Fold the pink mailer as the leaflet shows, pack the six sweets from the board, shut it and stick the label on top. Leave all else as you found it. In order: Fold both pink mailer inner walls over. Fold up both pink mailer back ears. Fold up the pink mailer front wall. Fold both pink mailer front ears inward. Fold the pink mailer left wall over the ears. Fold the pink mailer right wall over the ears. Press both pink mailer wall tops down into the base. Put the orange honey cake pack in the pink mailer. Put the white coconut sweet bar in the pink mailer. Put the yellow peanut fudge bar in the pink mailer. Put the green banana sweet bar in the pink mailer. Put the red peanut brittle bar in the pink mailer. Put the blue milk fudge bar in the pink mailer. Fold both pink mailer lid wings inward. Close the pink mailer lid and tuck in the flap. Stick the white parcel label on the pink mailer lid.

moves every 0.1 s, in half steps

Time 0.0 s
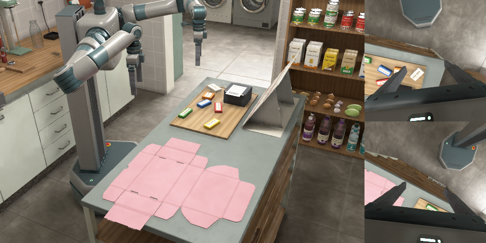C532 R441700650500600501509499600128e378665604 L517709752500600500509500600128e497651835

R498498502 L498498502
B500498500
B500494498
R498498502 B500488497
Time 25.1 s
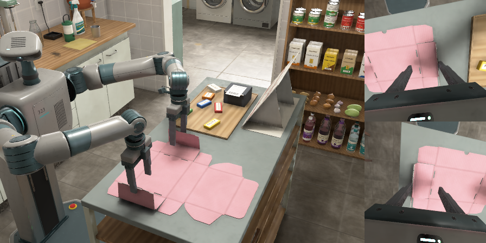C532 R457730518503600507543492590090e383661469 L489730585497600494543507590090e473678671

R528520568516500491500e527520514 L467520437484500507500
R526530559516500491500 L470530442484500507500
R520538548516500491500 L476538453484500507500
R516542538514500493500 L481540465484500507500
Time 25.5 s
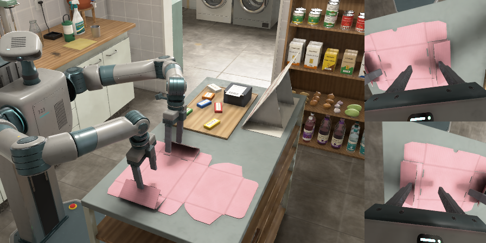C532 R462734527507599515542483589090e386664471 L485734576493599486543516589090e474683668

R511542531514500493500 L487540475486500507500
R507542522512500494500 L492540482488500506500
R503536515510500494500 L492536488490500506500
R500530508507500495500 L494530492491500504500
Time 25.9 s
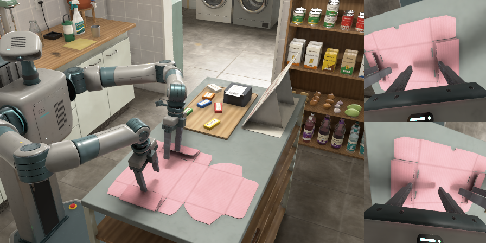C532 R464740531510597521542476588090e387669469 L483740572490597480542523588090e474688669

R499518504 L495520497
R497510503 L497510497
R496492499500500502500 L498490500502500498500
R495474495495500503500 L499472504507500497500
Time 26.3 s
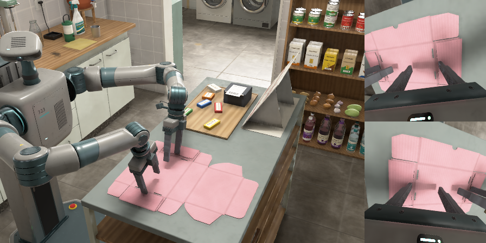C532 R464742532511597523541475587090e386671469 L483742572489597478542525587090e474690670

R491452484490500506500 L505452515512500494500
R486438472486500507500 L512438529514500493500
R477436456482500508500 L520436548516500491500
R472442444482500508500e487452505 L526442559518500492500
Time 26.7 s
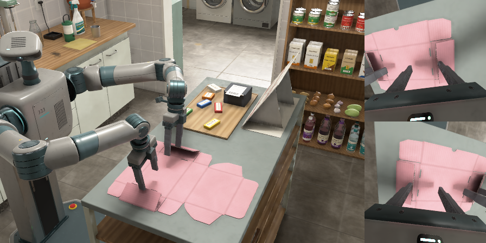C532 R462734528508598516542482589090e386665470 L485734575493598484542517589090e474684668

R472454444484500507500 L526452557516500491500
R477462448488500506500 L526460547513500495500
R490464444491500504500 L537462537509500496500
R508464436493500505500 L555464531507500497500
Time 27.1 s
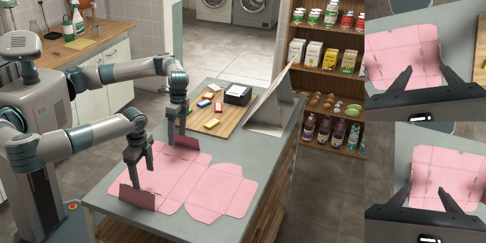C532 R459728519505599509543490590090e383660470 L489728583496600492543509590090e473678670

R536468424 L582468519
R562476418498500500500 L603476505500500498500
R583486416502500498500 L617488492498500500500
R588492419503500497500 L617496481496500501500
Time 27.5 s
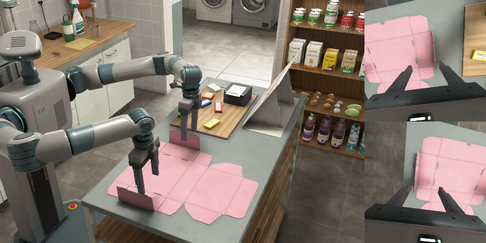C532 R466724507503600508543491590090e385660471 L504723585496600493543508590090e473676666

R576496435503500497500 L597500479
R556500453 L571500483496500499500
R533498473 L539498490
L517498496
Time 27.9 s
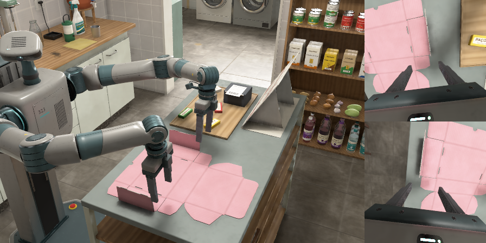C532 R477724499504599510543489590090e391663475 L517724582495599491543510590090e473676657

hold
hold
hold
R500522502502500500460e507510504 L497520495500500500460
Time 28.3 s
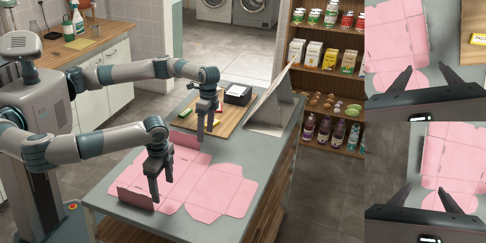C532 R478723497505599509543489590090e391664475 L518724582496599491543510590090e473676657

R502548502502500500460 L496544491500498500460
R502574500502500500460 L496568491500498500471
R502586498500500498486 L497580493
R500586498 L498586498e503540503
